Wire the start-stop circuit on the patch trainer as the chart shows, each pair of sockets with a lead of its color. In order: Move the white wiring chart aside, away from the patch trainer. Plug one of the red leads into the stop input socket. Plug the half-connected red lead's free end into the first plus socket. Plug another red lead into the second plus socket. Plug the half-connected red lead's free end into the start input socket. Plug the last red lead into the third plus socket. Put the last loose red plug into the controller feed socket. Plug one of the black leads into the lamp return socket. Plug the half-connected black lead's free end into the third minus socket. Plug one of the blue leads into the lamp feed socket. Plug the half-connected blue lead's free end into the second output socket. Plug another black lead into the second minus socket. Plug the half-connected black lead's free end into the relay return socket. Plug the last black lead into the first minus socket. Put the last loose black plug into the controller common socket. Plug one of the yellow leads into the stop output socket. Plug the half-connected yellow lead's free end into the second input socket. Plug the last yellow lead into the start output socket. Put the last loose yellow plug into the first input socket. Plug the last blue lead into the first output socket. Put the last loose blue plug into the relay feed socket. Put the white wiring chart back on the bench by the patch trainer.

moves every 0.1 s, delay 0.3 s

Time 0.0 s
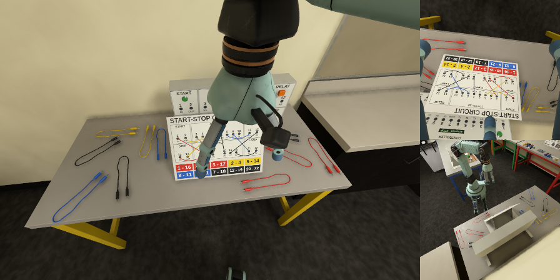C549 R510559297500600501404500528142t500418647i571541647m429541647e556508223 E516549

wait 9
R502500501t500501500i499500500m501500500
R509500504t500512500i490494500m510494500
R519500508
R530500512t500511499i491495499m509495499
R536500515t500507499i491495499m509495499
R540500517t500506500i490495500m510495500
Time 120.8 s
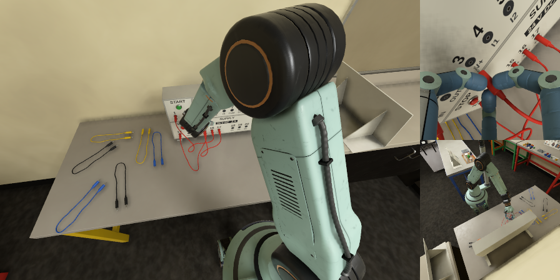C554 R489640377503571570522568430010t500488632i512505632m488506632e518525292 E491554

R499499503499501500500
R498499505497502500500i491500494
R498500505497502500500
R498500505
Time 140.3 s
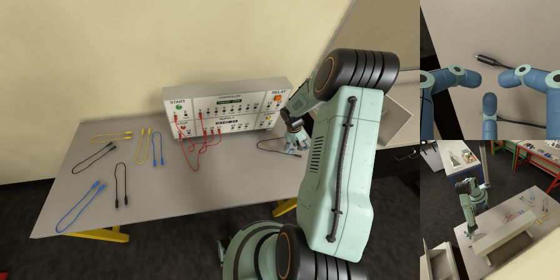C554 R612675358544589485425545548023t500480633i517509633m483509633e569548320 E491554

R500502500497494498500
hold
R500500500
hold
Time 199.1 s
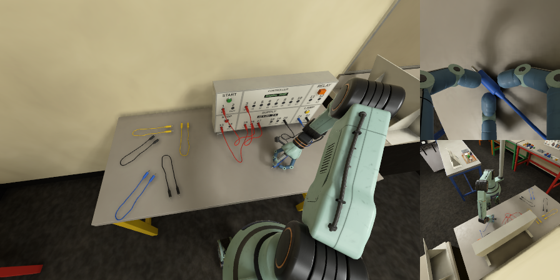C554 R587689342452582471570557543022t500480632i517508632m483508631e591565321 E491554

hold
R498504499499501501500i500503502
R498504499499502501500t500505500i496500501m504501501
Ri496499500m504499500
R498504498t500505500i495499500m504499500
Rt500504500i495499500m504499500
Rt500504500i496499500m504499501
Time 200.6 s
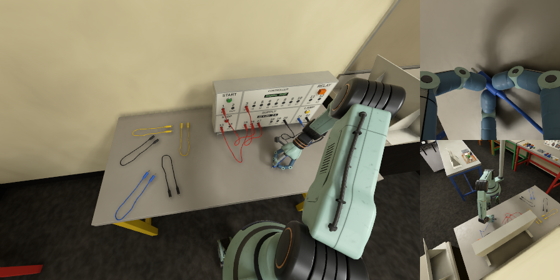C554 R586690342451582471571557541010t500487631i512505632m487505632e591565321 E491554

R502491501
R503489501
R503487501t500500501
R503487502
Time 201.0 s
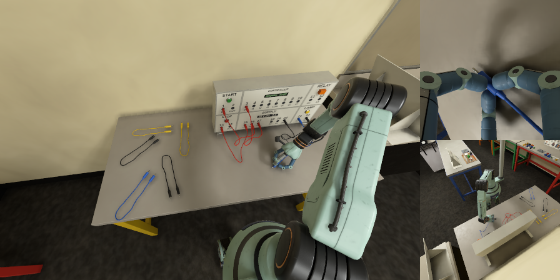C554 R586688342451582471571557541010t500488631i512505632m487506632e591564321 E491554

R502491502
hold
hold
Ri495500497
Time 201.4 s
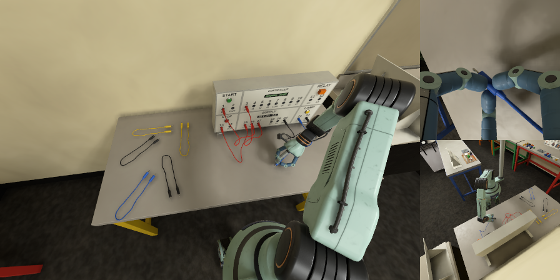C554 R588683343451582471571557541010t500488631i512505632m487506632e591561319 E491554

hold
hold
R500501499
hold
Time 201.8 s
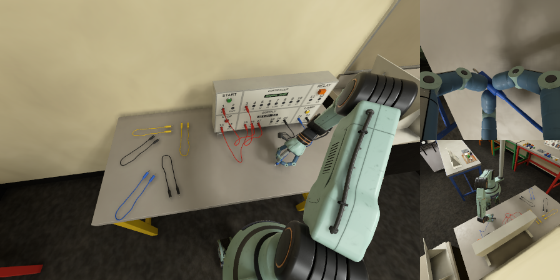C554 R588682343451582471571557541010t500488632i512505632m487506632e591560319 E491554

hold
Rm506499496
hold
hold
R501488501500506500500i493499496m507498495
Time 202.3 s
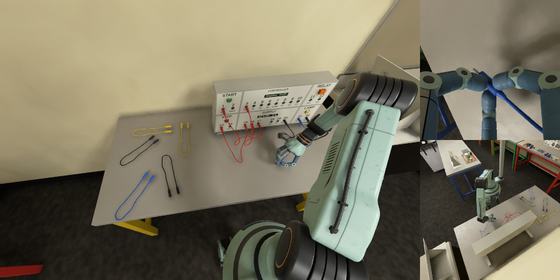C554 R588682343450582471571557541010t500488632i512505632m487506632e591560319 E491554

R502475503501513501500
R506463508501521502500t500501499
R510458513501528503500m508498495
R513459517501532503500t500501500
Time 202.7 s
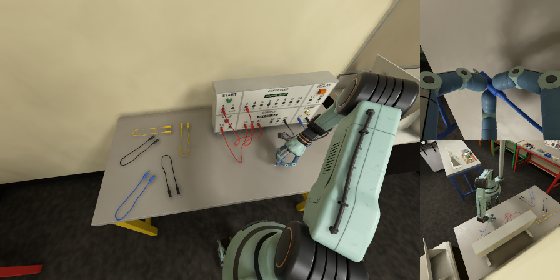C554 R588681343450582472572558539010t500488632i512505632m487506632e591559318 E491554

R515461520502534503500i492499496
R516466521502535503500
R516469523501535504500
R516474524501535504500
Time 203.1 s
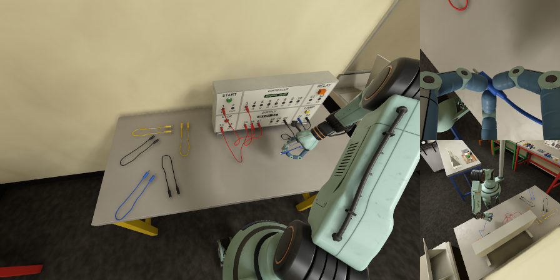C554 R591664349441581496580559510010t500488631i512505632m487506632e593546309 E491554

R516477526502535503500
R515480529502535503500
R514482532502535503500
R512485536502535503500
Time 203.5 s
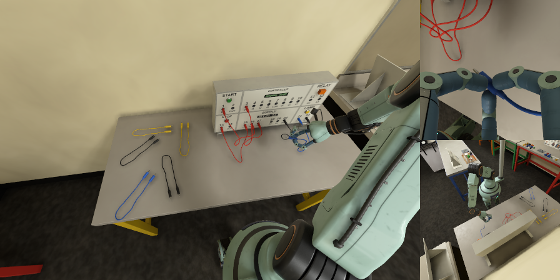C554 R598650360443577528571563470010t500489631i512505632m487506632e593537300 E491554

R509487539502534503500
R506491541502531502500
R502496541501528501500t500499500
R499500536501522501500i492499495
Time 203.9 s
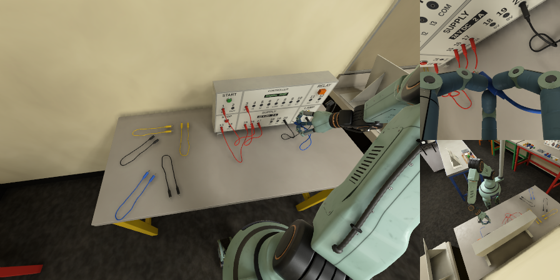C554 R605642374462574556544567440009t500489631i512505632m487506632e589531297 E491554

R497503527501514501500
R498503514501507500500t500500501
hold
hold
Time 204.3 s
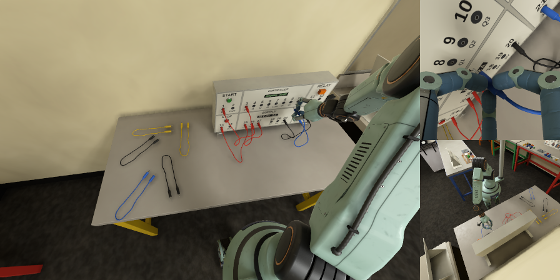C554 R608640391486572567515569429010t500488631i512505632m487506632e582531300 E491554

Ri492500495
hold
hold
R499499506497505499500
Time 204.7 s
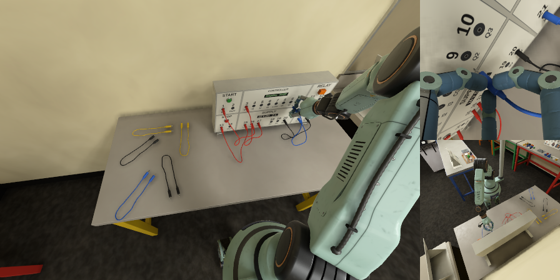C554 R607640394490572569510570429010t500488632i512505632m487506632e581532302 E491554

R499498510494509499500
R499498511496506499500
R499499509
R499500506
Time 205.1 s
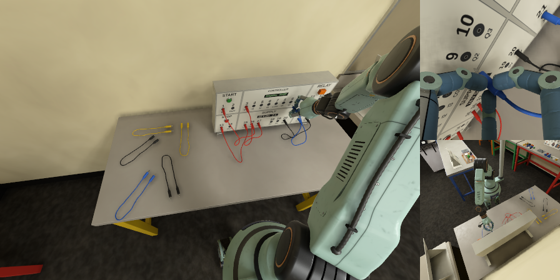C554 R607640395492573568508568427010t500488632i512506632m487506632e580532302 E491554

R499500504
R499500505
R499500505501500500500
R499500503506500501500
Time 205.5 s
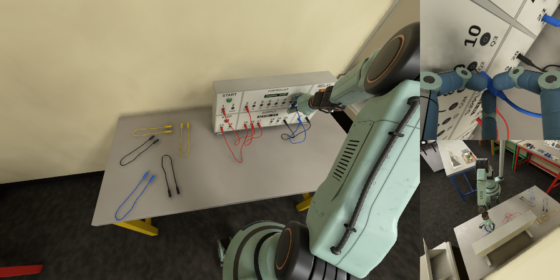C554 R607640399496575566505566425010t500488632i512506632m487506632e578532304 E491554

R499500502512499502500
R501500502516499502500t500502497i494496496m506498496
R501499502516499502500i494496496
R501499502516499502500t500502498m506498497
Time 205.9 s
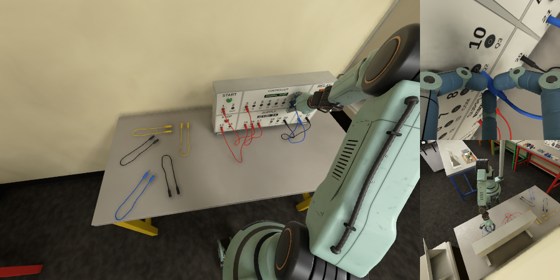C554 R607640401496573568505568427010t500488632i512507632m487506632e578533305 E491554

R501500502515499502500
R501500501510499501500
hold
hold
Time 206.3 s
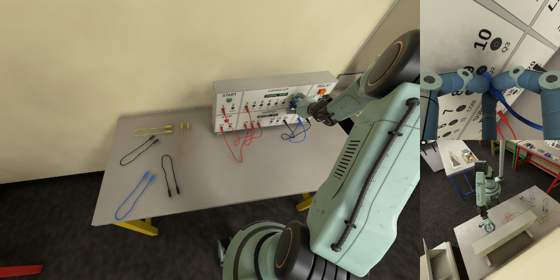C554 R606639401492556583503583444009t500490630i512505632m487506631e582535306 E491554

hold
hold
hold
hold
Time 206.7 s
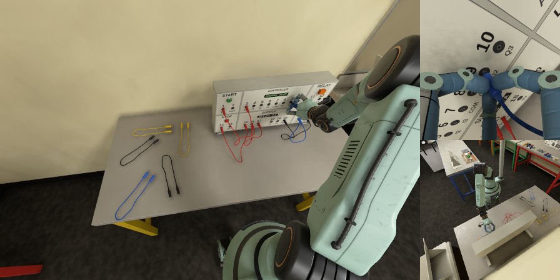C554 R607639402491549587503587452008t500490630i512505632m487506632e584537306 E491554

R499501502t500503498i489496493m510495493
R499502503t500507495i484493488m516492488
R498502506t500508495i482492487m517491487
R498501508t500505497i486494491m513493491
R498500505t500501499i495498497m505497497
R499500501t500498501i501501500m499500500
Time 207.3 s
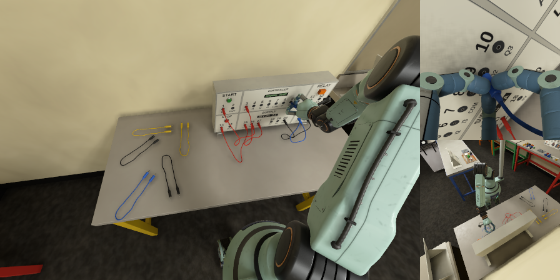C554 R607639402491549587503587452007t500492629i512504631m487506631e584538307 E491554

R499500499t500496501i502502499m497501500
R500501498t500496501
R501502492
R502503486t500501504i496500501m504499501
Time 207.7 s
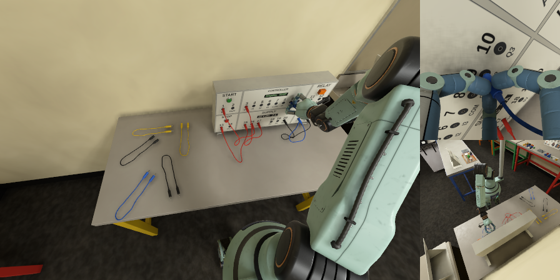C554 R607640403491548587503587452007t500492628i512504632m487506632e584538307 E491554

R501503488i496500502m504499501
R500504494
Rt500502500i496498500m504498500
Rt500499500i495498500m504498500
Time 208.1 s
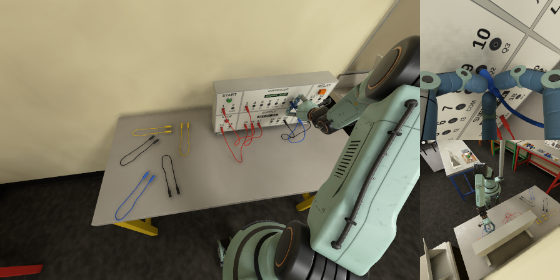C554 R607640399491548587503587452012t500489630i513506631m485507632e584537306 E491554

R500501501i495497500m504498500
R500500502t500504498i496498497m504498497
R499498506t500506497i494497495m506497496
R498497510t500507496i494497494m507497495
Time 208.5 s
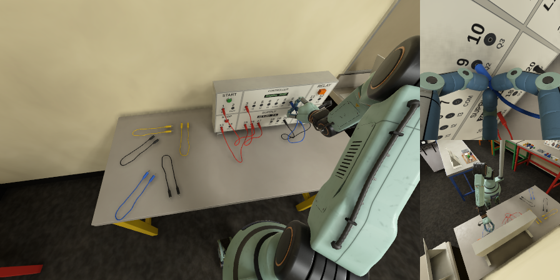C554 R607641398491548587503587452006t500489633i509505633m490506633e585537306 E491554

R498497511i493496494
R498498511t500505497i492495494m508494495
R498498511t500505497i491494493m508493494
R497498511i490494493m509493494
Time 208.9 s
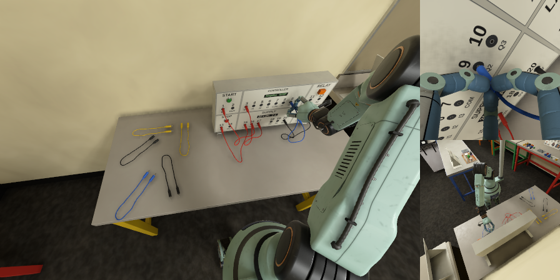C554 R607640399491549587503587451004t500492631i509506633m490507632e584537306 E491554

R498500508
R498501507t500506496i489492492m510492493
R498501505
R499501504t500507496i487492491m512491492
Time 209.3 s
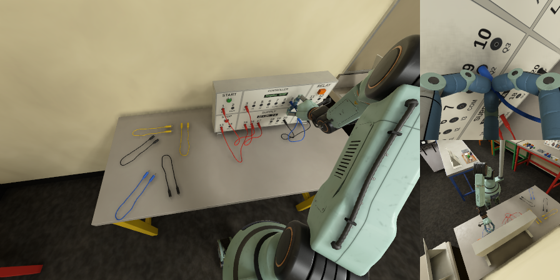C554 R607640401491549587503587451005t500492631i509506632m490508632e584537307 E491554

R499500503
Rt500508495i486491490m513490491
Rt500509494i485491488m514490489
hold
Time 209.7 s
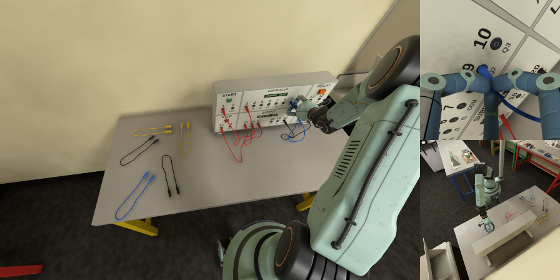C554 R607640400491549587503587451004t500492631i509506633m490508632e584537306 E491554

Rt500509493i485491487m514490488
R499500503t500504496i490494491m509493492
R500500501t500495500i500499497m500498498
Rt500489501i507504499m493502500
R500500500t500488502i509505501m492504501
R500499497t500492501i509506501m492504501
R500498495i504503501m496502501
R501497494i501501500
